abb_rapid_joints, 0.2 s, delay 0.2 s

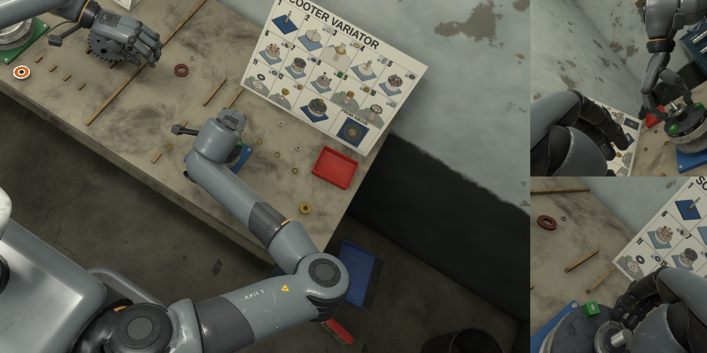R joints 69 57 -84 117 38 -62 80, 574 -59 110, 0 0 -100, 98 18 0, 48, tips 16 14 124, 26 79 125, 6 79 124, -13 40 67. L joints 38 69 -33 93 137 -53 -68, 599 190 186, 16 -51 -84, -25 81 -54, 31, tips 17 -23 123, 26 -70 124, 6 -71 125, -15 -71 121. Torso joints 667. Base. Camera 103 -277 1106, 41 7 -91, 52 -84 17
T_ROB_R: MoveAbsJ [69.1,57.1,-84.2,116.8,38.3,-62.0,79.8], vmax, fine, tool0;
T_ROB_R: g_MoveTo 47.9;
T_ROB_R: Set_thumb [16.4,14.2,123.6];
T_ROB_R: Set_index [26.4,78.5,124.5];
T_ROB_R: Set_middle [5.6,78.6,124.2];
T_ROB_R: Set_ring [-13.1,40.1,66.7];
T_ROB_L: MoveAbsJ [37.8,68.9,-33.3,92.8,136.9,-53.1,-67.8], vmax, fine, tool0;
T_ROB_L: g_MoveTo 31.2;
T_ROB_L: Set_thumb [16.8,-22.8,123.5];
T_ROB_L: Set_index [25.7,-70.4,124.4];
T_ROB_L: Set_middle [5.6,-70.6,124.8];
T_ROB_L: Set_ring [-14.7,-71.1,121.1];
Set_torso [666.9];
Set_base [0.0,0.0,0.0];

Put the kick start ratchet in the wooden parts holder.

T_ROB_R: g_MoveTo 36.2;
T_ROB_R: Set_thumb [16.5,20.3,123.6];
T_ROB_R: Set_index [26.2,71.0,124.6];
T_ROB_R: Set_middle [5.6,72.7,124.2];
T_ROB_R: Set_ring [-13.1,40.2,66.3];
T_ROB_L: g_MoveTo 30.7;
T_ROB_L: Set_thumb [16.7,-22.8,123.5];
T_ROB_L: Set_index [25.8,-69.8,124.3];
T_ROB_L: Set_middle [5.6,-70.4,124.8];
T_ROB_L: Set_ring [-15.1,-71.0,121.1];
